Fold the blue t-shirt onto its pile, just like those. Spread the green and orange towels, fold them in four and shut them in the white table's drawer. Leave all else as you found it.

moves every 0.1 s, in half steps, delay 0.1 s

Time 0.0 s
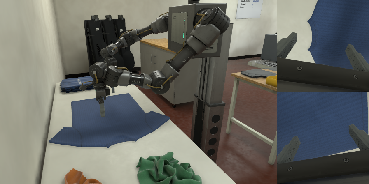C522 R444635604500600500478500597110e476543649 L449616476500600500478500598110e523580485

hold
R501484520
R502458548500502500500e505456545
R503440568500504500500e509434561
R505438572500504500500e513434561
R505438572500504500500e518442558
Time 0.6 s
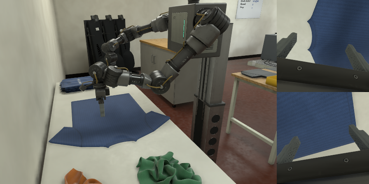C522 R445627614500600500479500598110e477536657 L449616476500600500478500598110e523580485

R504438570500504500500e522440556
R504438570499504498500e524444551
R505436572501504497500e531440552
R506436573502504499500e531446547
R505438572500504500500e534446545
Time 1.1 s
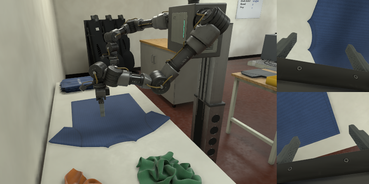C522 R446610633500600500483500599110e484520672 L449616476500600500478500598110e523580485

R505438572500504500500e533442542
R504438570500504500500e533438535 Le502496499
R506438569502504499500e534446532
R507438571502504499500e539456532
R507438571500504500500e540464531
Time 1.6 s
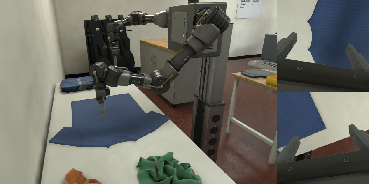C522 R447594651500600500487500599110e493505683 L449616476500600500478500598110e523580484

R507438571500504500500e538464526
R504440570502504499500e530468519
R504442570502504499500
R502440571502504499500
R503440572502504499500
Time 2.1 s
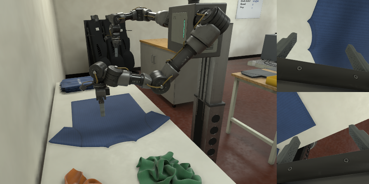C522 R448578670500600500490500599110e503497690 L449616476500600500478500598110e523580485

R505454554
R502476526500502500500
hold
hold
hold
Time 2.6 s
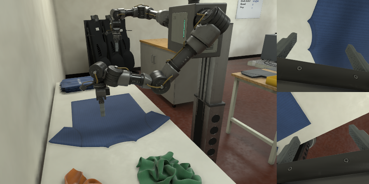C522 R449570679500600499492501600110e507493692 L449616476500600500478500598110e523580485

hold
R469508509499500507500e486492489
R435516518497500513500
R419518521495500516500
R419518521495500516500
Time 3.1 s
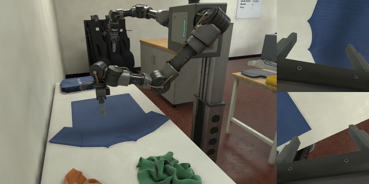C522 R440572681495600498492501600110e504491689 L449616476500600500478500598110e523580485

R416516520495500516500
R416516520496500518500
R416514520494500519500e458532470
R423512517495500516500e460534469
R452508511497500511500
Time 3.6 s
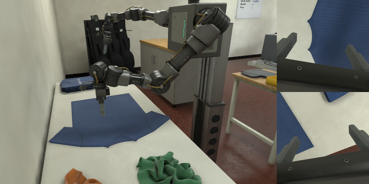C522 R419576687480598493491506599110e493496682 L449616476500600500478500598110e523580485

R479502504
hold
hold
hold
R500500500
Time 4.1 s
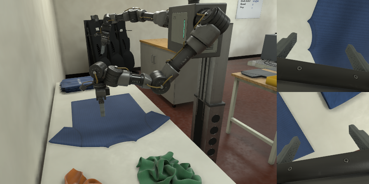C522 R414577688477597492491506599110e490498679 L449616476500600500478500598110e523580485

R497502499
R496506497503496501500
R494510492505490502500
R491518487507482505500
R484526481510474506500
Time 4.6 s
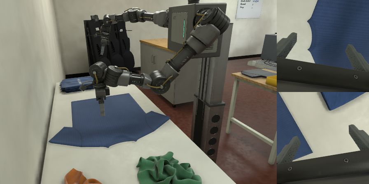C522 R413579687477597493486504599110e489499678 L449616476500600500478500598110e523580485

R479536477513468509500e494528496
R473542469517460511500e496536500
R472548463520454512500e496534500
R468552456521450514500e493534495
R502498499500500500500e500500500 Le500500500
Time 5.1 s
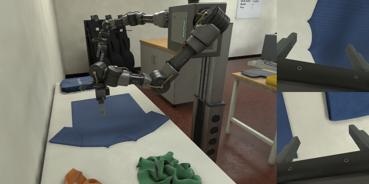C522 R408588680470595497457489590110e488505678 L449616476500600500478500598110e523580485

hold
hold
hold
hold
hold
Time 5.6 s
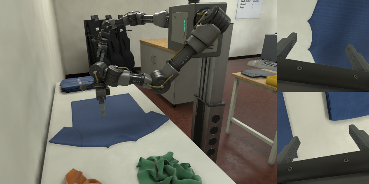C522 R408588680470595497457489590110e488505678 L449616476500600500478500598110e523580484

L501502497
L508508494498496501500
L520518483497490504500
L534528474495484507500
L546538467494480510500e565548478
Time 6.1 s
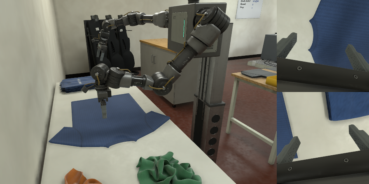C522 R408588680470595497457489590110e488505678 L452618474498600499473501596110e525582484

L558546464492478511500e584554471
L572548465491476513500e599556470
L585546472490476516500e616556468
L596540482492478520500e629550468
L604534492494482519500e638542468
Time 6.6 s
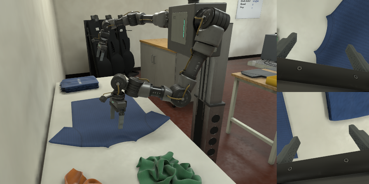C522 R408588680470596497457490590110e488505678 L470630466487599489453504588110e548596477

R500500500 L610524504498484519500e640530467
L609516516500488518500e637518469
L607506524504490516500e631506471
L599500531507492514500e617496474
L588494532510496511500e601490478
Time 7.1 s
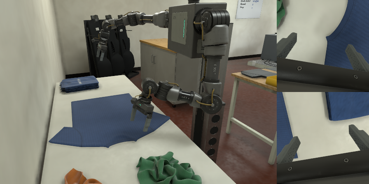C522 R408588680470595497457489590110e488505678 L498634469472595487443495582110e584603469

L574492530509496509500
L557492523507496505500
L537494515506498504500e539492493
L514496506e517496498
L504500503e504500498
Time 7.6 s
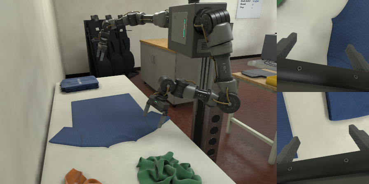C522 R408588680470595497457489590110e488505678 L514632475466594493441485579110e604600464

hold
hold
hold
R501500497
R499504494501496502500
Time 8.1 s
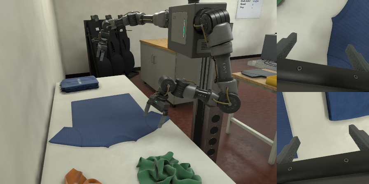C522 R408588680470595497457489590110e488505678 L514632475466594493441485580110e605600464

R495512485503492501500
R490522471505486502500
R487530457506480504500
R485536445508476507500e493528495
R486544433509472509500e492534493
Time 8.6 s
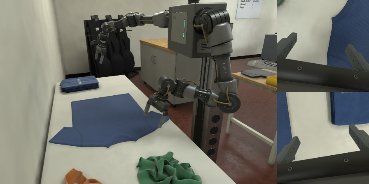C522 R405593673469595497447485584110e486507676 L513632475467594493441485580110e605600464

R487552421507468510500e490542489
R488558405507464510500e492546484
R493560394507462514500e494552488
R500562381506460517500e495556487
R507562373505460518500e499560485
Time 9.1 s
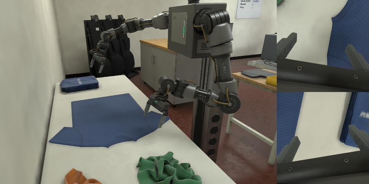C522 R403608649460592493426473562110e484519673 L513632475467594493441485580110e605600464

R515560362503462519500e502568481
R527554358500464522500e511578486
R536546358498468523500e515578486
R546538362497474524500e522582486
R554526365494478523500e529586485
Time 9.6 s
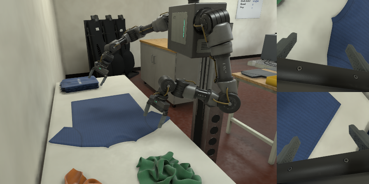C522 R409622613448583480417457536110e485537668 L513632475467594493441485580110e605600464

R560514380494484523500e538588487
R561502395493492522500e546588488
R558492416491502518500e554586488
R552484435488510515500e562586489
R544478459484518513500e568582488
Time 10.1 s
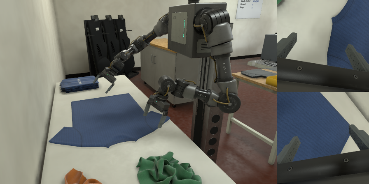C522 R424624585436571471424444533110e495559664 L513632475467594493441485580110e605600464

R544478476483524506500e574580487
R551482485482530500500e580580477
R559492492481536494500e587580467
R571504498479540486500e592578460
R580514507478542480500e596572455
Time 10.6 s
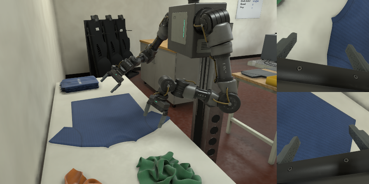C522 R438620580429567478436451559110e515580660 L513632475467594493441485580110e605600464

R584520515480544474500e596562455
R587524525483542471500e594550456
R590528531484540468500e593538462
R590530535484538468500e587528467
R587528534486534469500e577518474
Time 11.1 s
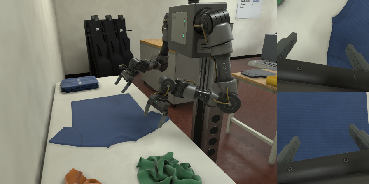C522 R461626586443581490454478586110e542596648 L513632475467594493441485580110e605600464

R583524530488528472500e566512480
R574522527491526473500e557506484
R563518522491522478500e549504486
R553514516493516481500
R541510510495512485500
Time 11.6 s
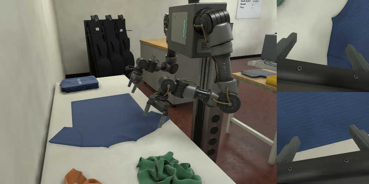C522 R481631593461592492473497596110e561600641 L514632475466594493441485580110e605600464

R527506509497508490500
hold
R503502501499502498500
hold
R500500500
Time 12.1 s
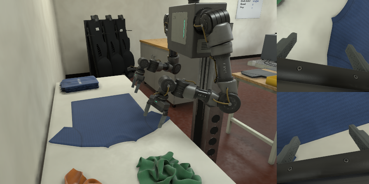C522 R486632595467594492478500597110e566600639 L514632475467594493441485580110e605600464

hold
B499500502
B495500510
B489500523
L504498498 B482499536
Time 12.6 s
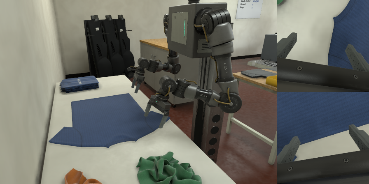C522 R487632593467594491476500597110e566600639 L516632474467594492440485578110e606600464

R504498498 B476499547
L506498499 B472499555
B468498563
R500500500 L501500502 B464498571
B462497574
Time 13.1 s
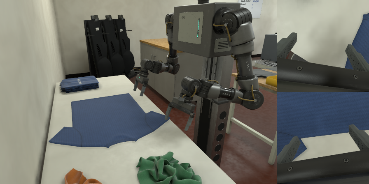C522 R495632576470594485457500590110e564600637 L548632465469594486425485565110e635600474

L503498501 B462497576
B462497575
B462497573
R498500501 B465498567
B469498560
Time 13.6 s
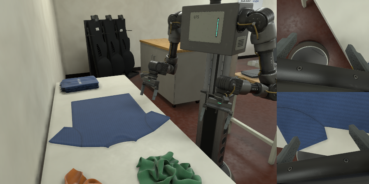C522 R512632556475594477433500574110e560600634 L594632465474594477410485541110e675600498

B473498553
L497502499 B477499544
B483499532
R498500501 B490499521
L496500497 B495499508
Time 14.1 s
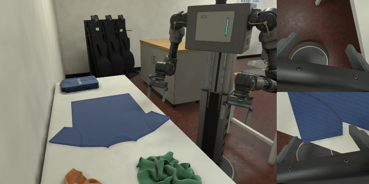C522 R525632547479594473422500562110e558600632 L621632471478594473404485525110e697600519

R496502500 B495500494
B489500481
L499500503 B481500467
B473501453
R505496509 L502496508 B466501440
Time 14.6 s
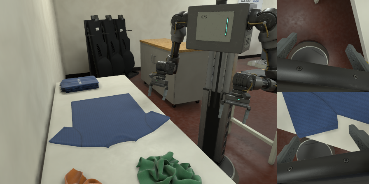C522 R526633558478594475425500567110e564600638 L618633476477594475406485531110e699600521

B461502433
R501500502 B458503426
L499500498 B456503423
B456503425
B457503426
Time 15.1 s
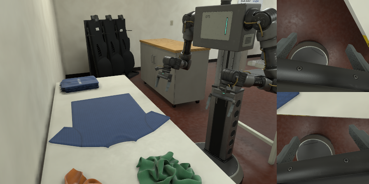C522 R540632602472594481445500583110e596600668 L607632499471594481417485554110e697600520

B460503431
B465502441
B472502452
R497500495 L500502496 B479501464
B487501479
